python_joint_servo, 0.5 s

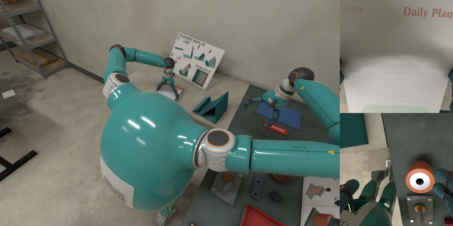R joints 100 93 -75 114 -60 85 -46, 382 -280 1092, -2 24 -97, 0 -97 -24, 104, tips 0 -61 145, 12 60 147, -12 60 147. L joints 73 73 -73 107 -93 77 -31, 434 285 877, -1 0 -100, 14 -99 0, 126, tips 0 80 143, 12 -80 143, -12 -79 143. Torso joints 480. Base. Camera -276 -271 1633, 55 41 -73, 63 -78 4
right.servo_j([1.744, 1.624, -1.303, 1.989, -1.042, 1.478, -0.811])
right.gripper.move(0.104)
right.move_thumb(0.000, -0.061, 0.145)
right.move_index(0.012, 0.060, 0.147)
right.move_middle(-0.012, 0.060, 0.147)
left.servo_j([1.282, 1.268, -1.271, 1.871, -1.628, 1.348, -0.545])
left.gripper.move(0.126)
left.move_thumb(0.000, 0.080, 0.143)
left.move_index(0.012, -0.080, 0.143)
left.move_middle(-0.012, -0.079, 0.143)
torso.move(0.480)
base.move(0.000, 0.000, 0.000)

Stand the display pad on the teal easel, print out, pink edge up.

right.servo_j([1.742, 1.622, -1.305, 1.988, -1.043, 1.476, -0.812])
right.move_thumb(0.000, -0.061, 0.146)
right.move_index(0.012, 0.060, 0.146)
left.servo_j([1.349, 1.301, -1.268, 1.888, -1.564, 1.392, -0.549])
left.move_thumb(0.000, 0.048, 0.151)
left.move_index(0.012, -0.055, 0.151)
left.move_middle(-0.012, -0.055, 0.151)
